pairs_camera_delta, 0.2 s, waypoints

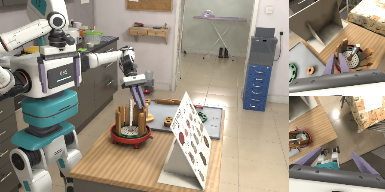R -332 -39 1267, -2 94 35, -77 21 -60, 128. L -13 55 1632, 31 93 -21, -85 17 -50, 18. Base. Camera 1679, 2 -94 -35

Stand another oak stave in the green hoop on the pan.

R: position x=+0 y=+0 z=+0 rotation rx=-0.1 ry=-0.6 rz=+0.0 | L: position x=+4 y=-30 z=+3 | base forward=+0 left=+0 turn_left=+0.0
